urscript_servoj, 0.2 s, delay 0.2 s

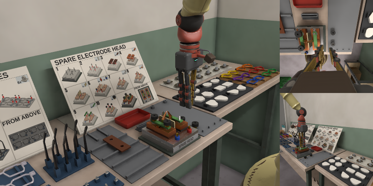R joints -1 17 31 92 0 39 -26, 592 8 948, 0 0 -100, 46 -89 0, 22. Torso joints 259. Base. Camera -192 401 1342, 89 -25 -38, -29 -96 -5
servoj([-0.0152, 0.3045, 0.5409, 1.6057, -0.0060, 0.6881, -0.4550])
rq_move(213)
set_torso([0.259])
set_base([0.000, 0.000, 0.0000])

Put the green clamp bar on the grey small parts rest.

servoj([-0.0304, 0.2887, 0.5419, 1.6170, 0.0042, 0.6926, 0.3031])
set_base([0.000, 0.000, 0.0001])
